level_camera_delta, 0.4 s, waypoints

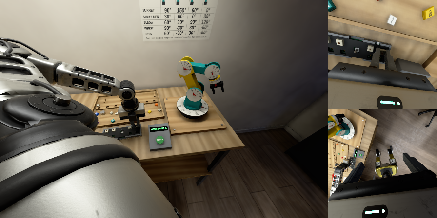R 284 -53 144, 0 100 0, 71 0 -71, 110. L -143 442 355, 0 100 0, 98 0 19, 14. Base. Head 45 43. Camera 483, 0 68 73, 100 0 0

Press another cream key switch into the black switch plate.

L500508501500500500494 B500500500
